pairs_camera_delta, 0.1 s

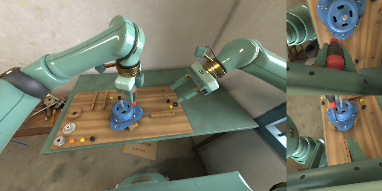R 131 -11 376, -70 53 47, -12 -75 66, 58. L -45 5 383, -1 65 76, 27 -73 63, 29. Base. Camera 523, 0 -66 -75

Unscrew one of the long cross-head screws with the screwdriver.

R: position x=+0 y=+0 z=+0 | L: position x=-1 y=+1 z=+1 rotation rx=+0.0 ry=-12.5 rz=-15.2 grip=-29 | base forward=+0 left=+0 turn_left=+0.0
